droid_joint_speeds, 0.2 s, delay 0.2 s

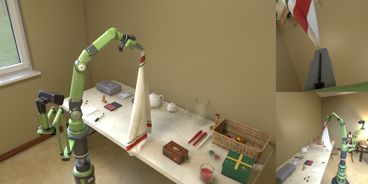R joints -18 8 47 -22 77 171, 456 150 725, 82 27 -50, -20 96 19, 2. Camera 363 -1301 1153, 3 89 -45, 100 -4 0

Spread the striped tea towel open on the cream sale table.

[0.00, 0.00, 0.00, 0.00, 0.00, 0.00, 0.96]
